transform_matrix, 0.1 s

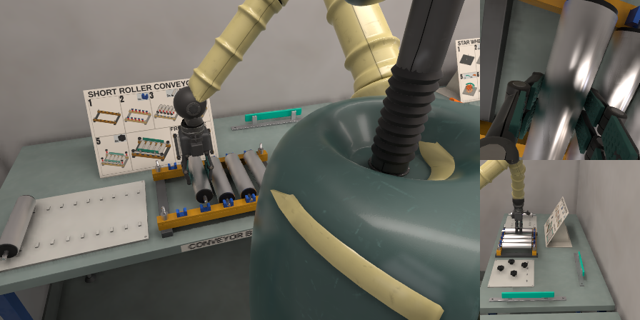R 595 -164 83, 0 0 -100, -54 -84 0, 49. Base. Camera -18 331 659, 55 -62 -56, -75 -66 -2
matrix: 0.842 -0.540 -0.002 0.595 -0.540 -0.842 0.001 -0.164 -0.002 0.000 -1.000 0.083; gripper: 0.049
base: 0.000 0.000 0.000

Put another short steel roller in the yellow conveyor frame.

matrix: 0.841 -0.541 0.003 0.593 -0.541 -0.841 0.003 -0.164 0.001 -0.005 -1.000 0.078; gripper: 0.039
